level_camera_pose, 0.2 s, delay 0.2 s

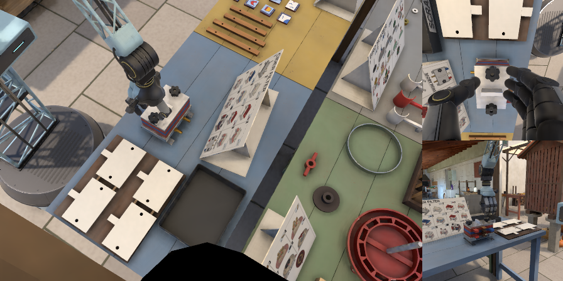R -177 1037 585, 0 100 0, -84 0 54, 52, tips 0 -39 176, 30 36 178, 0 36 178, -30 36 178. Base. Camera 1222, 3 91 41, 100 -3 0
R456759396500600500416500554052t500500500i500500500m500500500r500500500 B500500500

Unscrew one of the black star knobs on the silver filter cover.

R456768396500600500415500552052i500501500m500501500r500501500
